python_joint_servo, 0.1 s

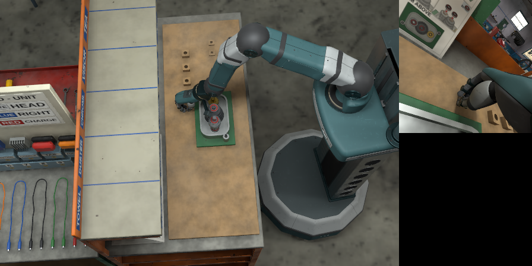R joints 24 63 104 -23 0, 573 -207 32, 0 0 -100, 92 -40 0, 2, tips 16 38 126, 25 55 126, 7 54 127. Torso joints 830. Camera 603 628 1827, -3 -37 -93, -98 19 -4
arm.servo_j([0.410, 1.094, 1.807, -0.404, 0.001])
arm.gripper.move(0.002)
arm.move_thumb(0.016, 0.038, 0.126)
arm.move_index(0.025, 0.055, 0.126)
arm.move_middle(0.007, 0.054, 0.127)
torso.move(0.830)

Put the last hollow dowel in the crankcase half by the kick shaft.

arm.servo_j([0.411, 1.092, 1.808, -0.402, 0.000])
arm.gripper.move(0.000)
arm.move_thumb(0.016, 0.046, 0.123)
arm.move_index(0.024, 0.053, 0.125)
arm.move_middle(0.007, 0.053, 0.125)
